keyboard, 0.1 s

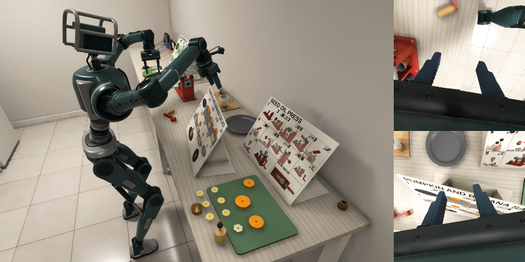R 64 437 1045, 36 91 23, 54 0 -84, 47. L -299 496 1444, 0 100 0, -97 0 -24, 62. Base. Camera 785, -3 55 83, 100 5 0

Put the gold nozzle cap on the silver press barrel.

B -2 -17 0.3
